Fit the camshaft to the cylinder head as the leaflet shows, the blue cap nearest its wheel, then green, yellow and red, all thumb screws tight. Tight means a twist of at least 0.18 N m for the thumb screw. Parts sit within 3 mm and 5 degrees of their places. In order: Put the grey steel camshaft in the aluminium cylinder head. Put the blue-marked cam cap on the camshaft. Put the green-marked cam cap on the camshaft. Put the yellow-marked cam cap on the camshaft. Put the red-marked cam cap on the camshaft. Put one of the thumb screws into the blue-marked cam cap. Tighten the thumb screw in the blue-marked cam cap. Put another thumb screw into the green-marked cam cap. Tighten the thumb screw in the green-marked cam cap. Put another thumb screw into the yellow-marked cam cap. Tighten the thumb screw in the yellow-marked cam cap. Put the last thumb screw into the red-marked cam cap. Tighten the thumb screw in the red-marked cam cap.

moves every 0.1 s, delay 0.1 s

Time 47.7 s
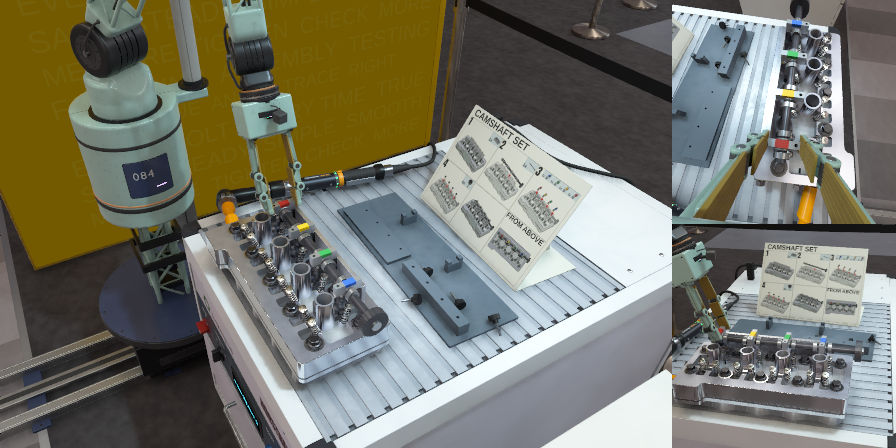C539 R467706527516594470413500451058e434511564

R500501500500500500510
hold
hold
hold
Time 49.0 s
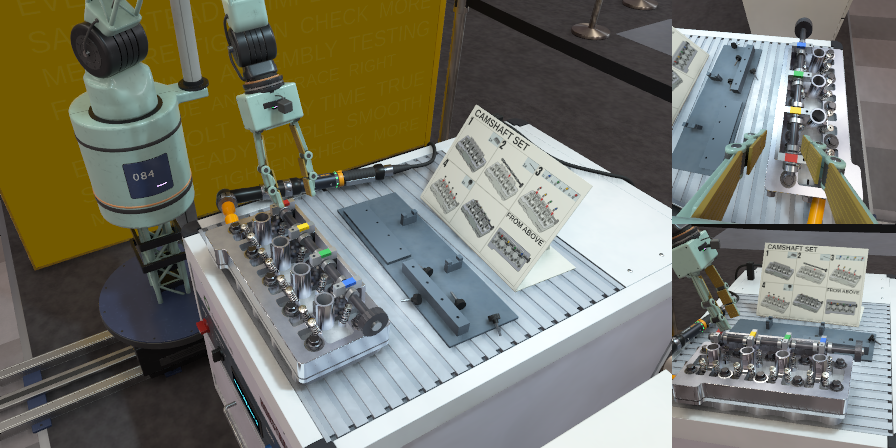C539 R477698524524592469413507452063e428507567

R541497482506503492500
R540498483505502494500
R537498483505501495500
R540499482504501497500
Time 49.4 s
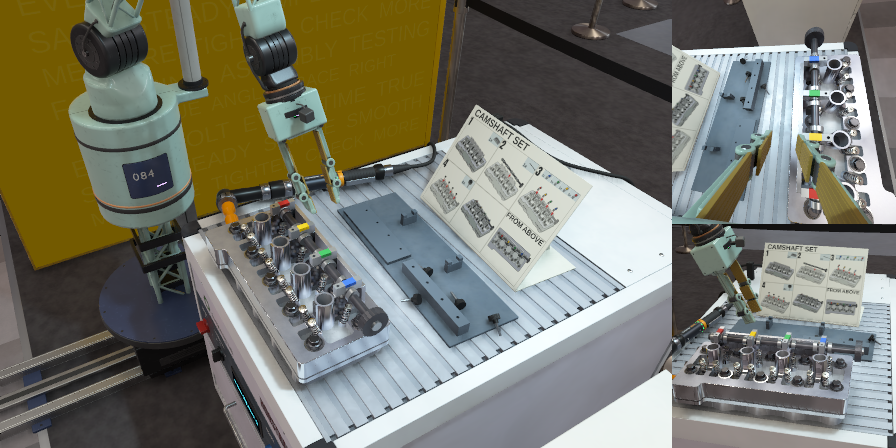C539 R492697516530592475412517456048e430509562

R547499479505501500500
R550500479504501502500
R545500481502501503500
R541498485500501502500
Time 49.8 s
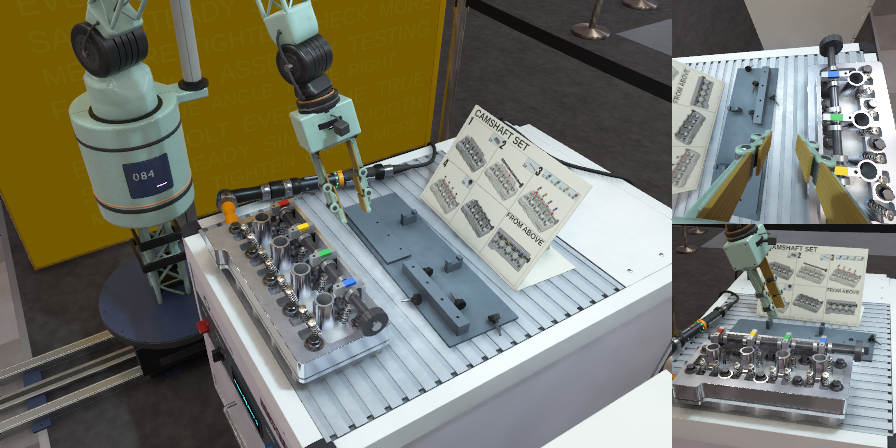C539 R508698508529594481411519459048e436515557

R540499485499501502500
R542501482496501502500
R545501481494501502500
R547500481491502502500
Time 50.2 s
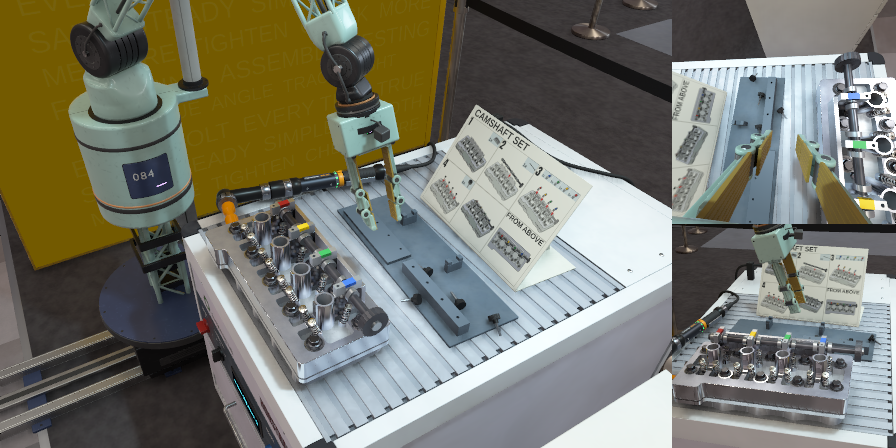C539 R525697502523595481409514460048e445522555

R548500479488503502500
R550500480485504502500
R553500479483505501500
R554500478480505499500
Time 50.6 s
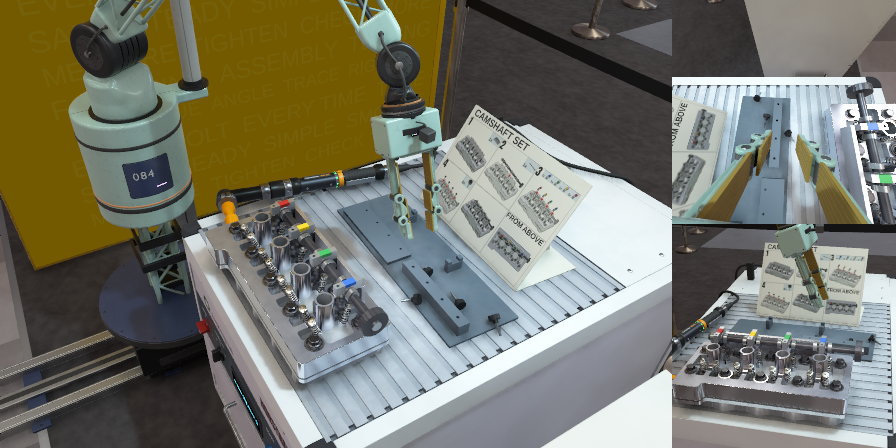C539 R547698493517592466407503463048e458532557

R554501478478505497500
R552505479477504495500
R550511481477503493500
R546522482477502492500
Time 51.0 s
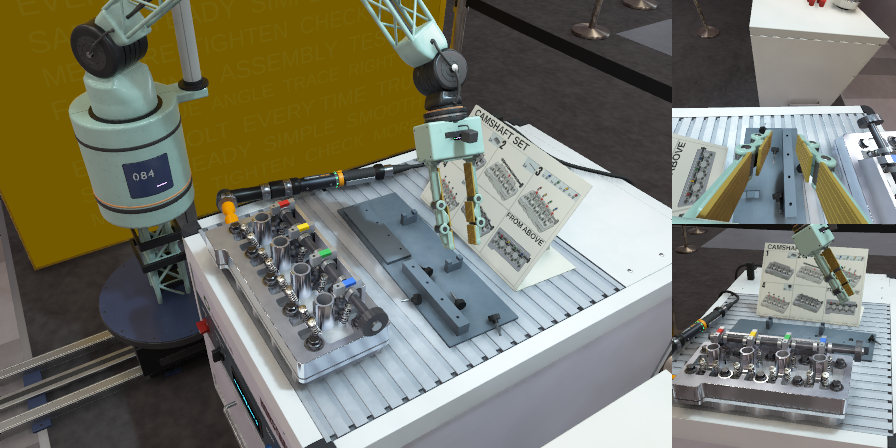C539 R565698485515583446405497469048e474546562

R540533484478501491500
R531545486479500490500
R522551489481498490500
R515552494485496492500
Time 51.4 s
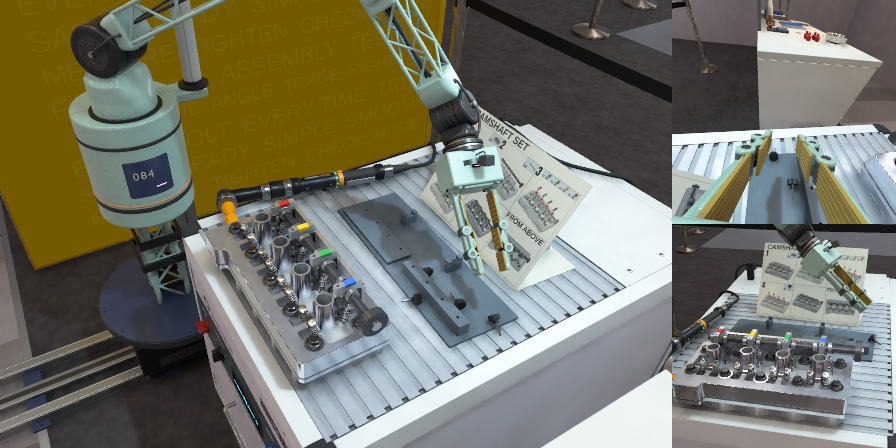C539 R582713476520562424404498473048e490568565

R508548497490496495500
R503538498
R500527499
R499514500
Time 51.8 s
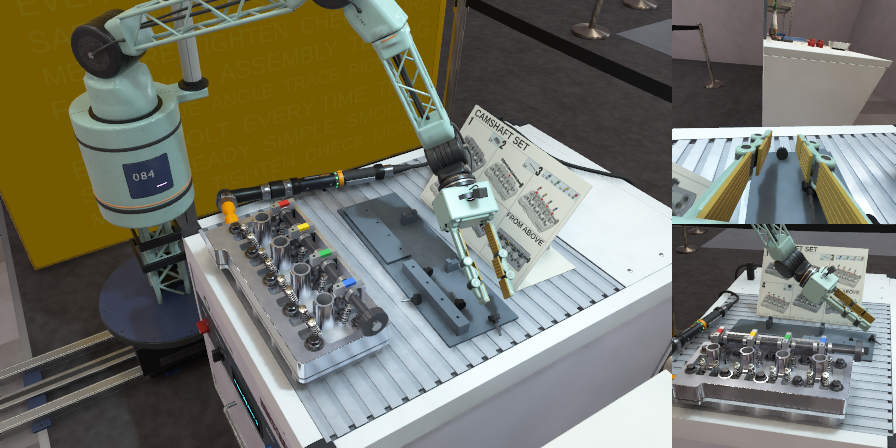C539 R586729475525552418404500471048e500588565

hold
hold
hold
R501502499499498503492
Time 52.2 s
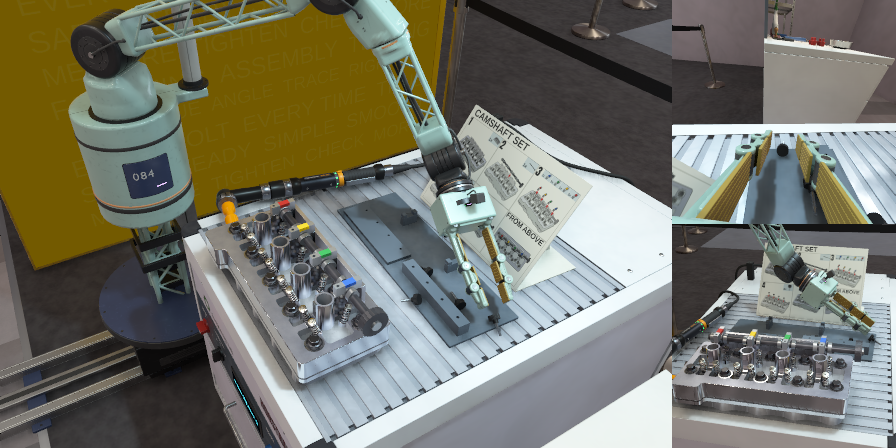C539 R585733475526551418405501470048e501591564

R503504498498496506500
R504507498496494510500
R504507497495492512500
R503508496495492512500
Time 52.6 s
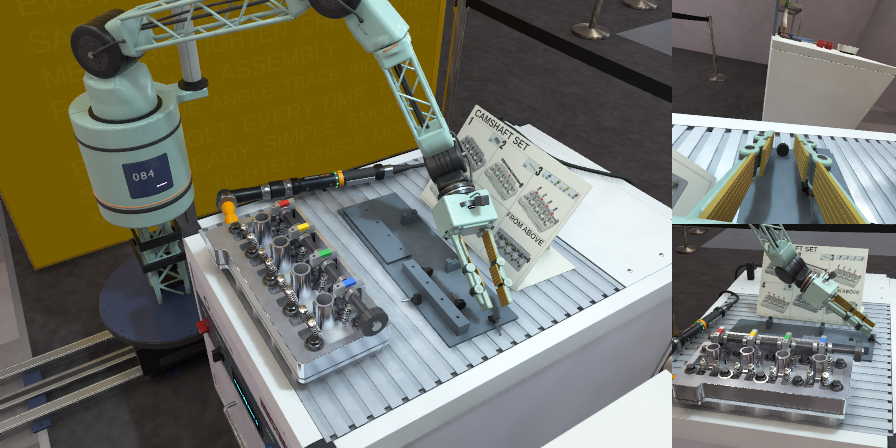C539 R587734474526551418407489464040e501593564

R501508495496493509500
R501510495498496505500
R500510494
R501507496
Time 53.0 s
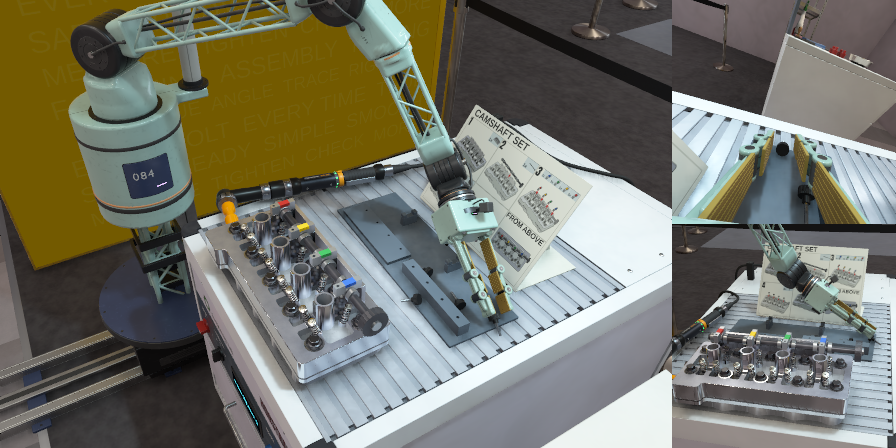C539 R587737472527550418412477458040e502597563

hold
hold
R500500500500500500460
hold
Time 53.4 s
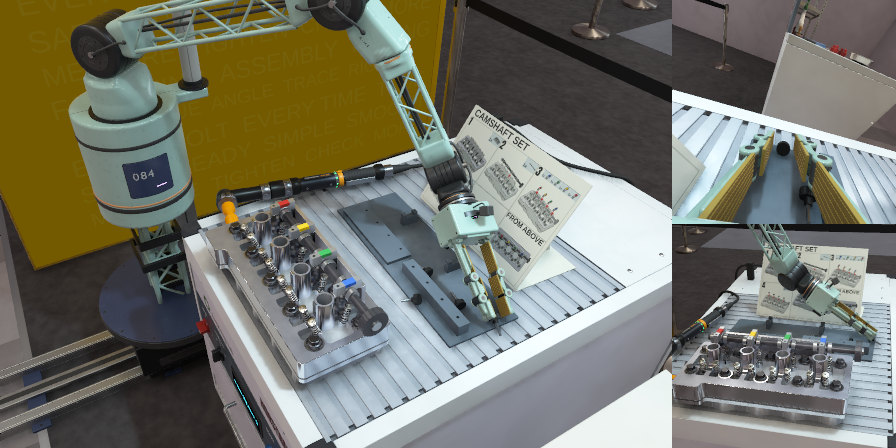C539 R587739471527550418412477458040e502599562

hold
hold
hold
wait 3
R500488500
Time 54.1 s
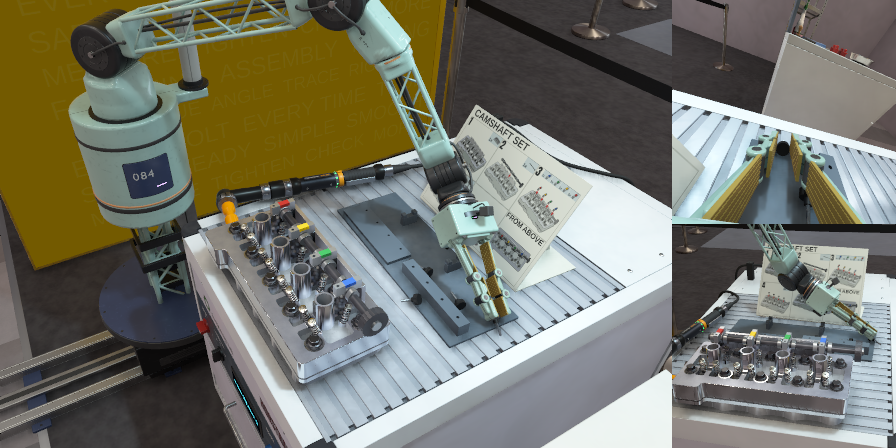C539 R587739471526550418412477458024e502599562

R499475500501500500500
R494459499506499502500
R489451497511498505500
R480448495515498507500
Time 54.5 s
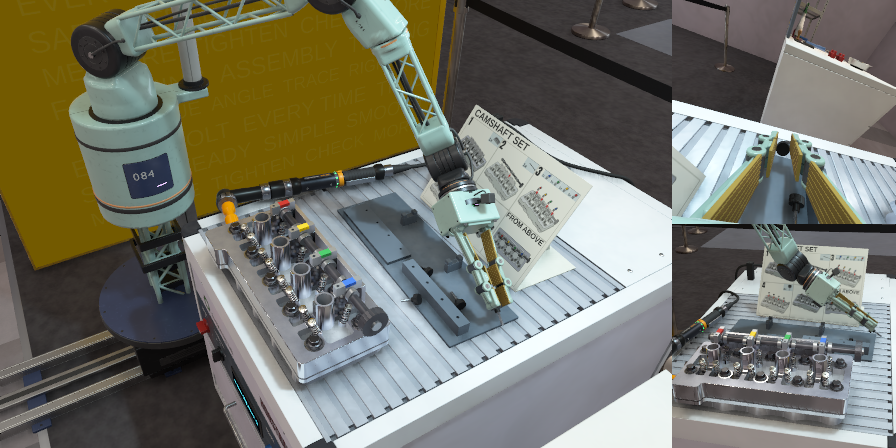C539 R586728471527553420413478456024e499590562

R472451494518498508500
R464461492518497508500
R460468491517497507500
R459477491516498507500
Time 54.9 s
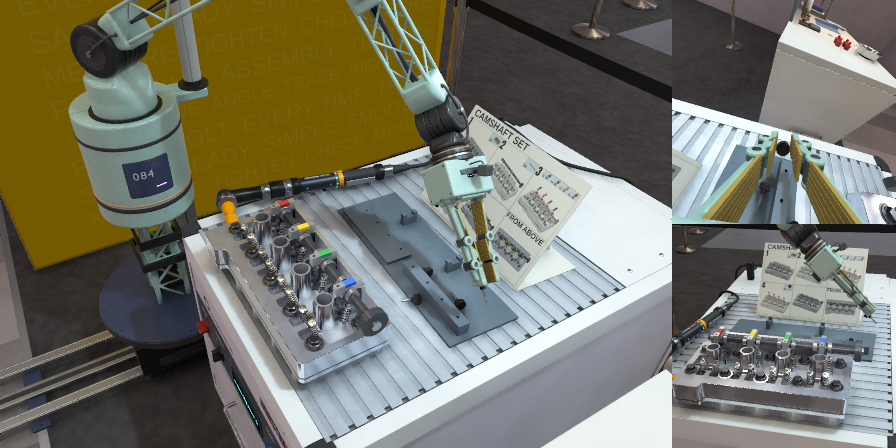C539 R576711469525569432416479449024e484563557

R460483492515498507500
R461487492514498506500
R462489492513498506500
R462490492513498506500
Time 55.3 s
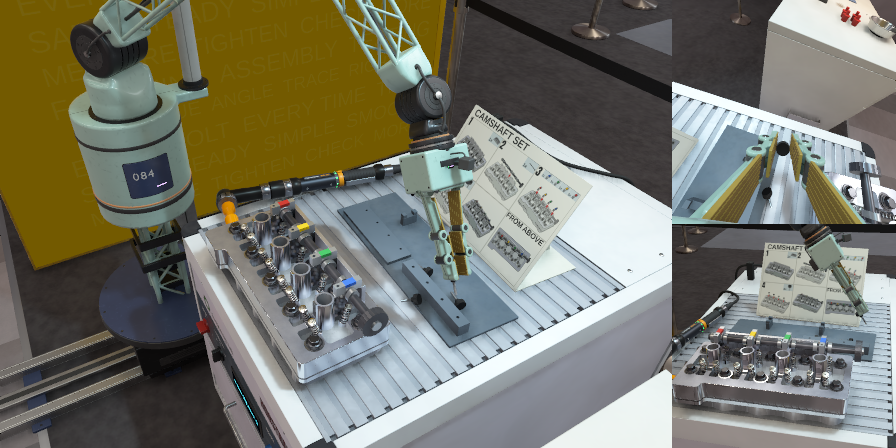C539 R558703465521583448420484442024e470548549

R462490492513498506500
R461490492514498506500
R461490492514498506500
R459489491515498506500
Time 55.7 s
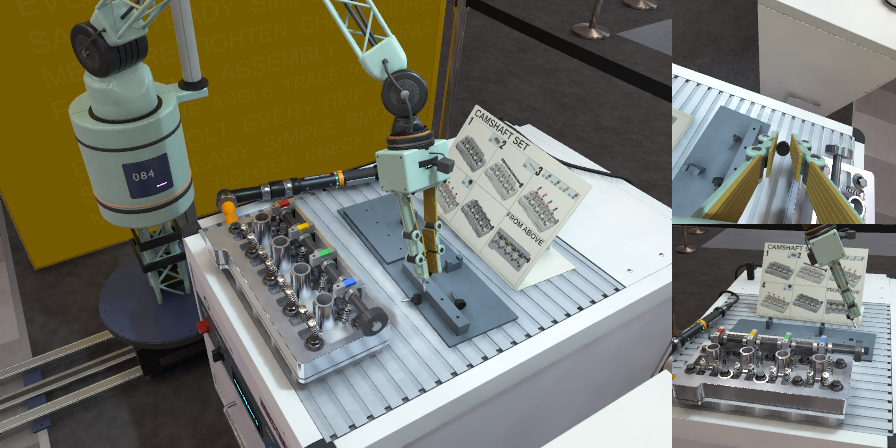C539 R542698462516592463423488437024e459541543

R453487490516498507500
R447486489518497508500
R445485489519496508500
R446487489519497508500
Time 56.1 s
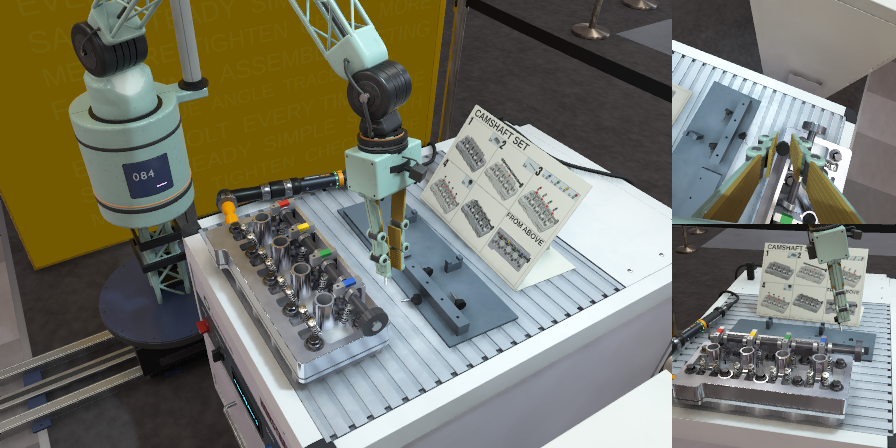C539 R523693459509598483427495432024e447536534

R450490490515498507500
R458495491510498505500
R474504495505499503500
R489509498
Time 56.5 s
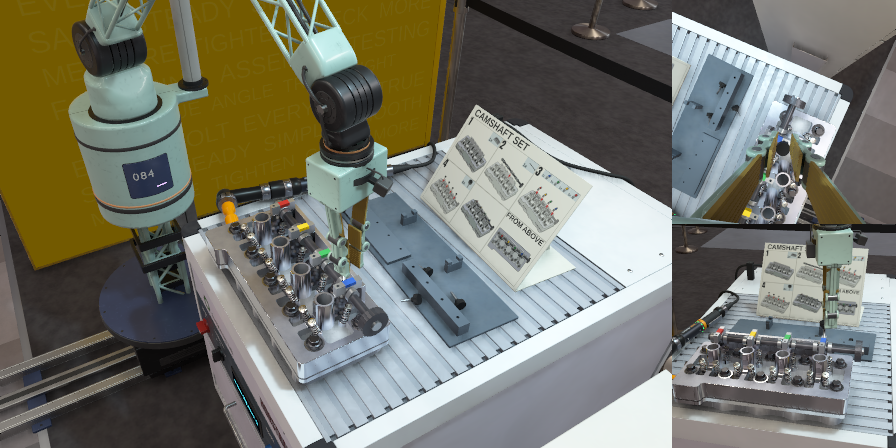C539 R504689455503600501429503429024e437535524

R497508499
hold
R500500500
hold
R500501500
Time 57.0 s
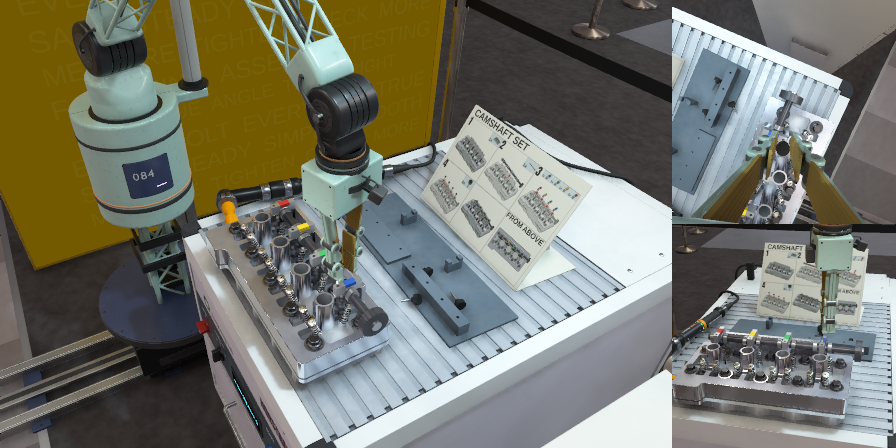C539 R503692455501600502429502430024e437536523

R500502499502500502500
R501504499503500503500
R501505499
R501504500
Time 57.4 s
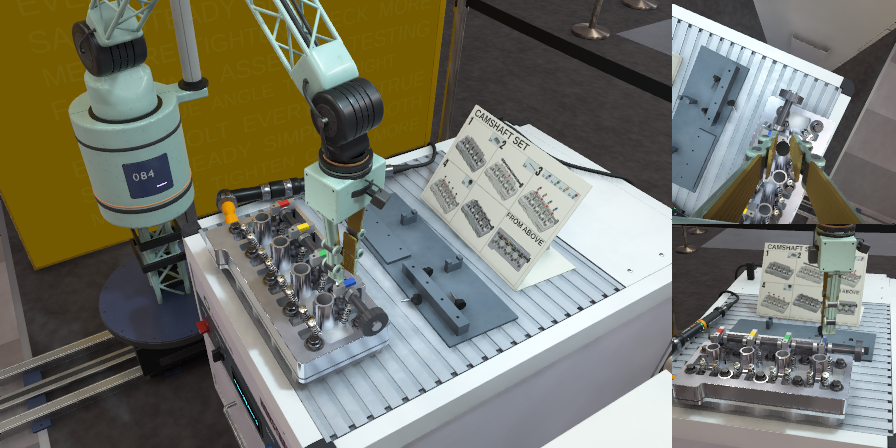C539 R503693455498600505429502430024e438538521

R500503500
R500503500
R500502500
hold
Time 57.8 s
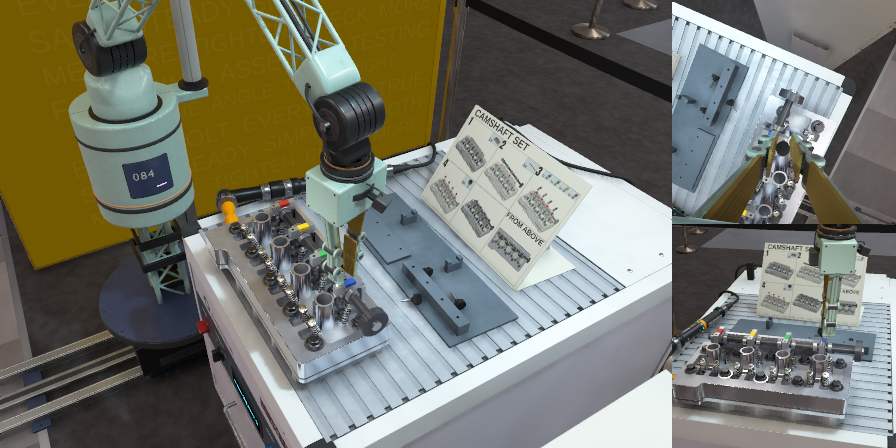C539 R503694455498600505429502430024e439540521

hold
R500506500
R500511500
R500514500
R499510500
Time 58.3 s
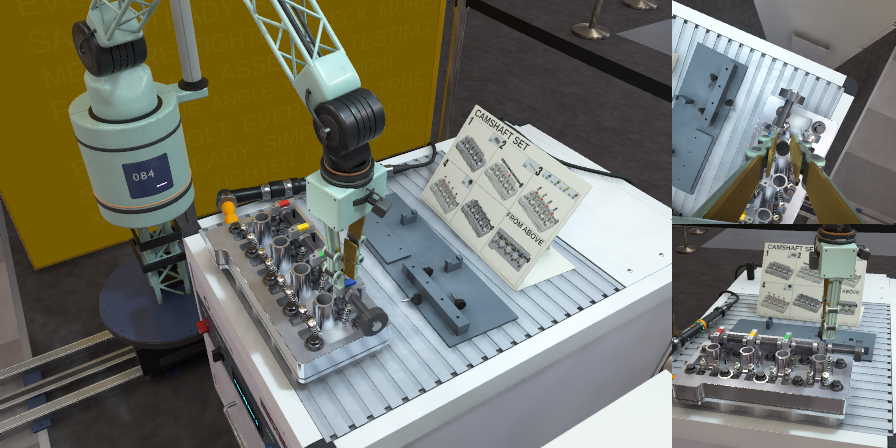C539 R503696455498600505429502430024e440541520

R500507500
R500505500
R500503500
hold
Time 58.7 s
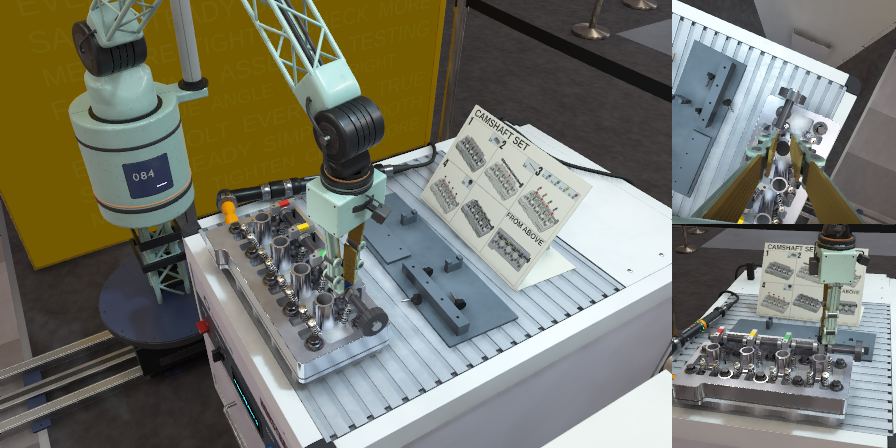C539 R503700455498600505429502430024e441543519

hold
R495501505497500499500
R491501509495500498500
R490501510
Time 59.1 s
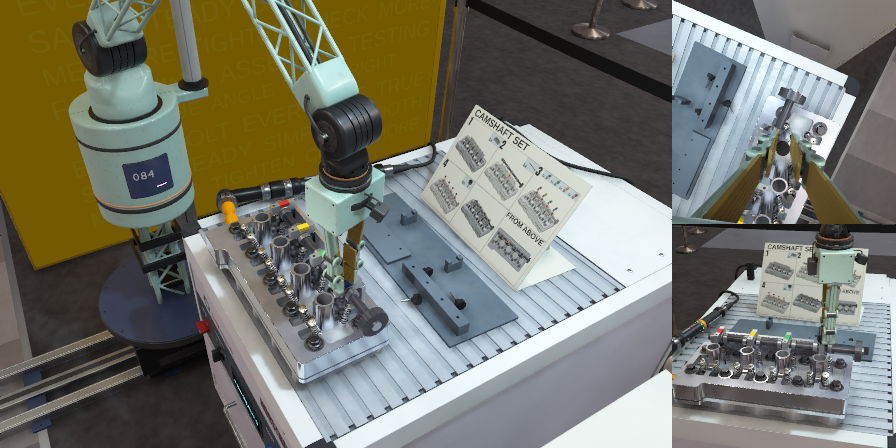C539 R503700455499600503429502430024e440541520

R491502509502503503500
R493502507504517504500
R494502506503532503500
R494502506503541502500
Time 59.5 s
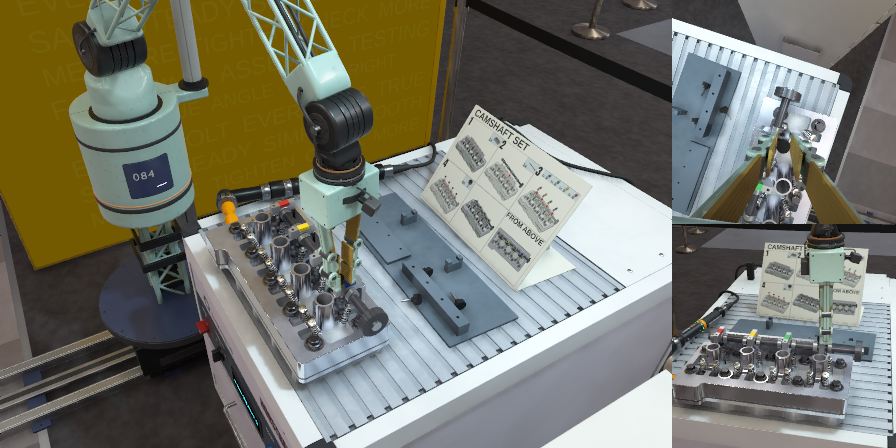C539 R502700456502600498419500441024e439538523

R495502507503543501500
R496502507502543501500
R497502507502543501500
R498502507503543501500
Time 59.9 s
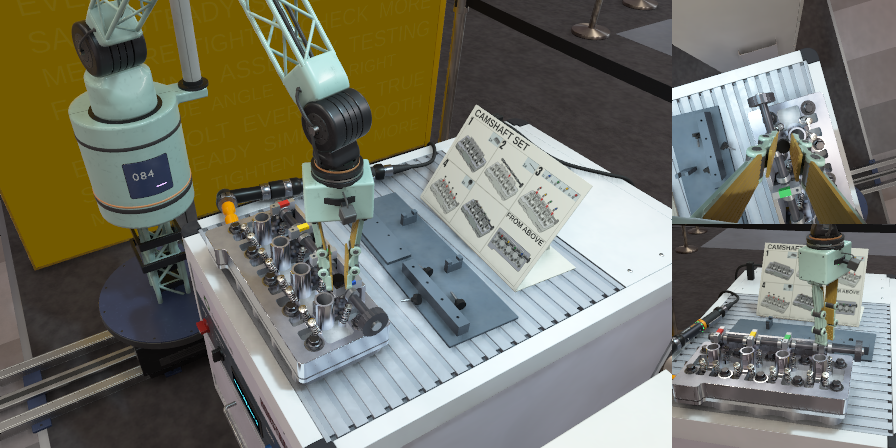C539 R500700455501600497400501498024e438538522

R500502507503542500500
R501502507502542500500
R502502507502543500500
R503502506502544499500
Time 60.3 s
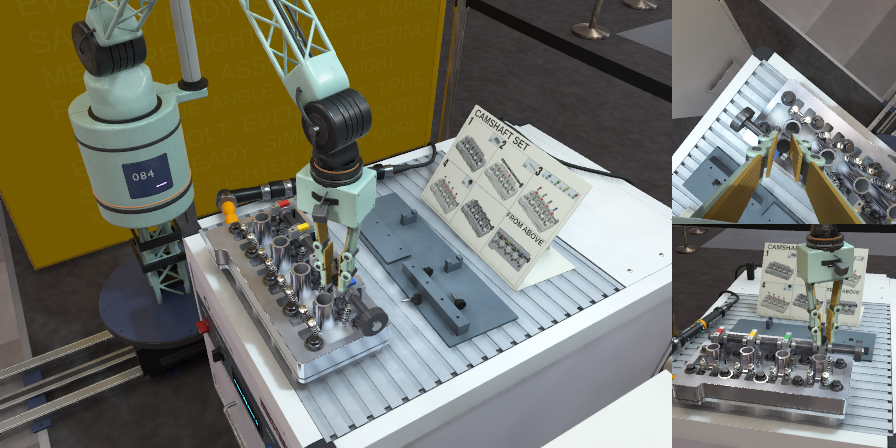C539 R499700456499600498416500555024e438538522

R505502506502544498500
R506502505501543498500
R507502504501542498500
R507502503501542498500
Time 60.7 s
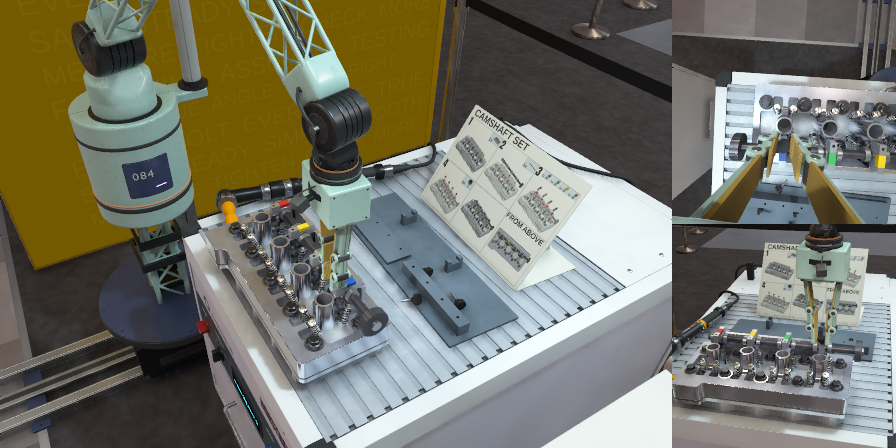C539 R498700457498600499464500593024e439538522

R508502502501542498500
R508502501500543498500
R508502500500543498500
R508502499499544497500
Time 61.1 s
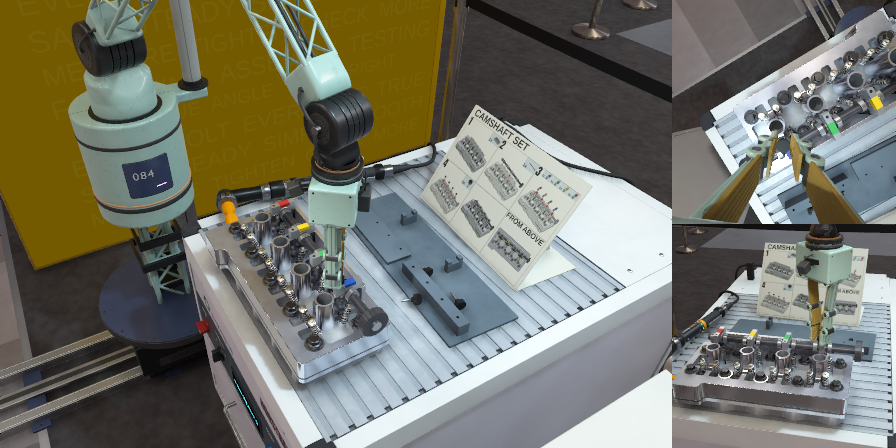C539 R498700458498600500515500599024e439538522

R508502498499534497500
R508502497499518498500
R507502496
hold
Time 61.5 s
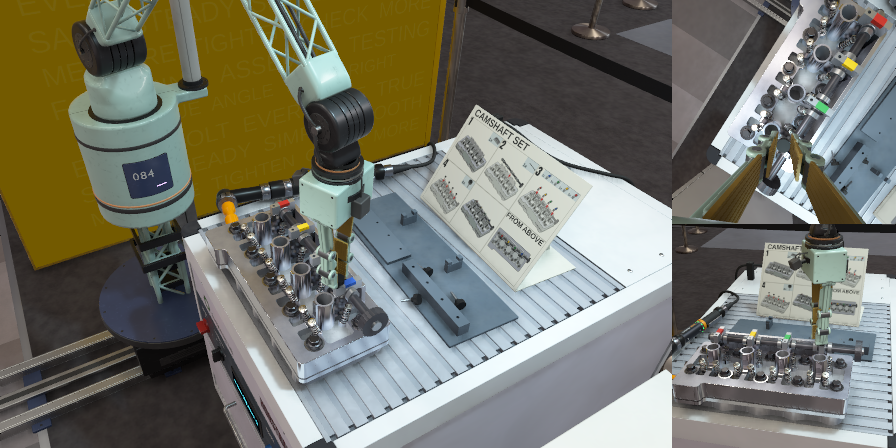C539 R499700458498600501558500581024e439538522

hold
R506502496498500497510
R506502496499500498508
hold
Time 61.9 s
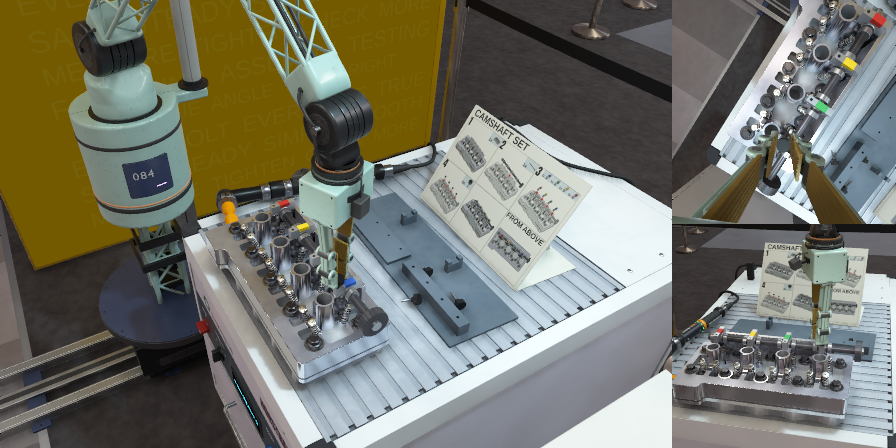C539 R499700458498600501558500581024e439538522

hold
R500499500499491499500
R500500500499474499500
R500500500500461499500
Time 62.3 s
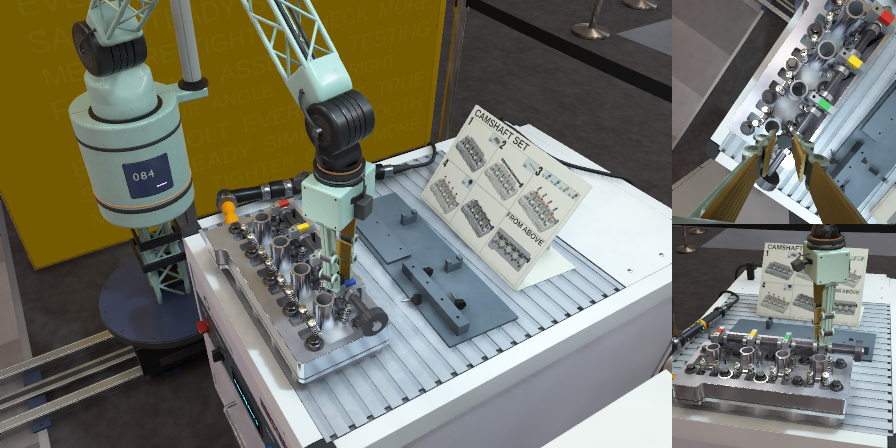C539 R500700457500600500551500586032e439539522

R500499500500457500500
R500500500500456500500
R500501500500456500500
R500500500500456500500
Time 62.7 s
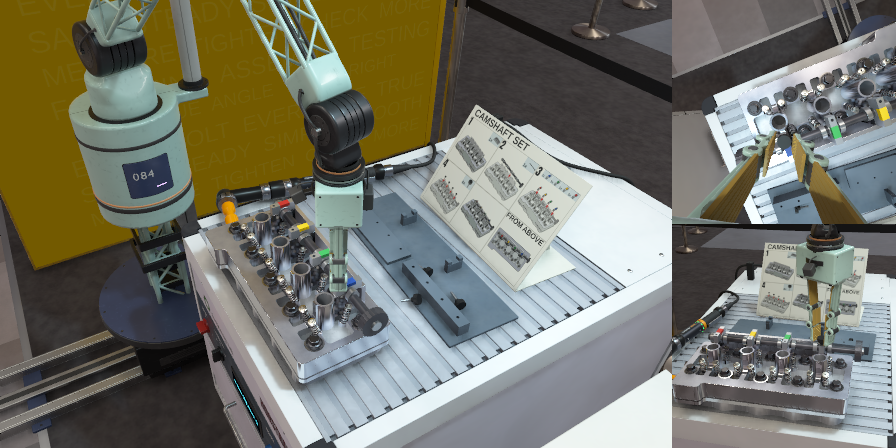C539 R500700457500600500491500600032e439538522

R500500500500457500500
R500500500500457500500
R500500500500457500500
R500500500500456500500
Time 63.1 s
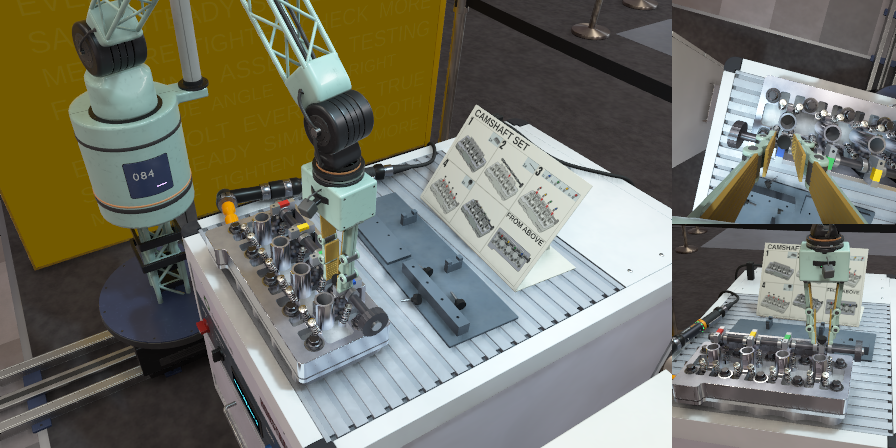C539 R500700457500600500435500576032e439538522

R500500500500456500500
R500500500500457500500
R500500500500457500500
R500500500500457500500
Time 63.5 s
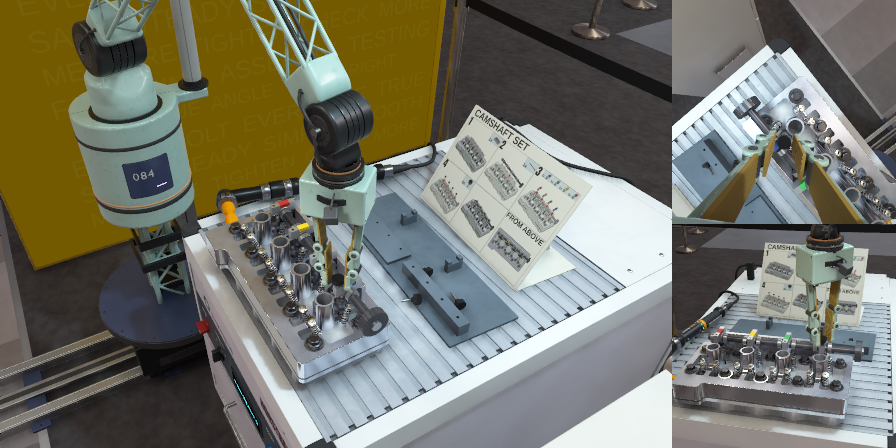C539 R500700457500600500403500523032e439538522

R500500500500456500500
R500501500500456500500
R500500500500456500500
R500500500500457500500
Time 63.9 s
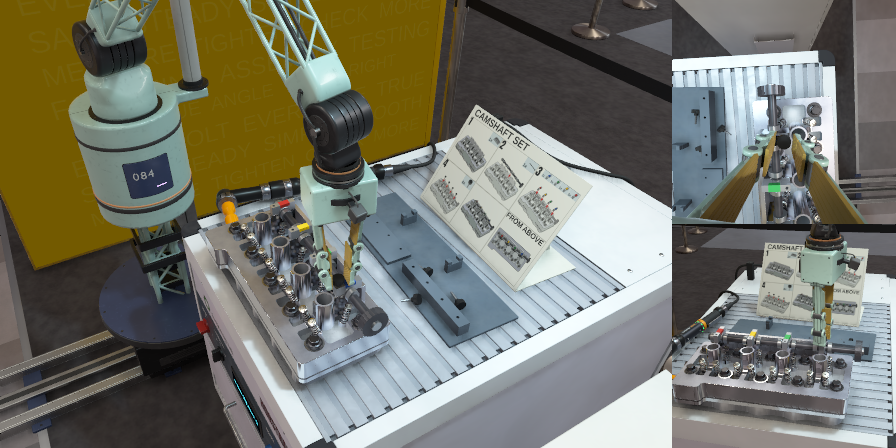C539 R500701457500600500408500461032e439538522

R500500500500457500500
R500500500500457500500
R500500500500457500500
R500500500500457500500
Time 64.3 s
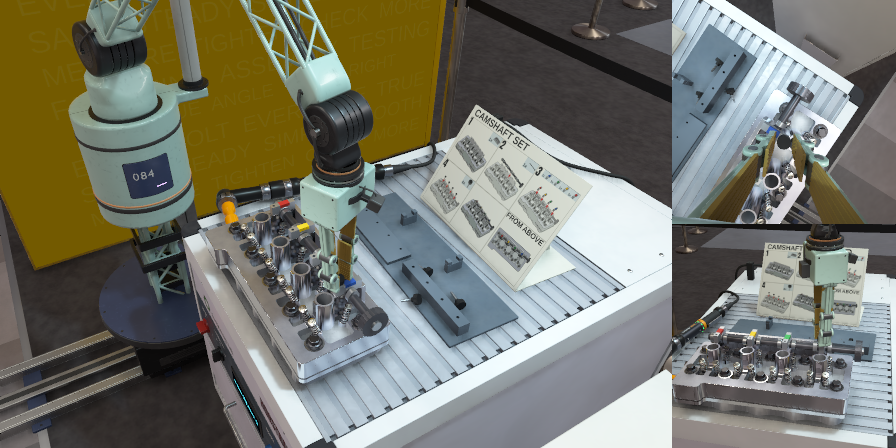C539 R500701457500600500448500415032e439538522

R500500500500456500500
R500501500500456500500
R500500500500456500500
R500500499500457500500
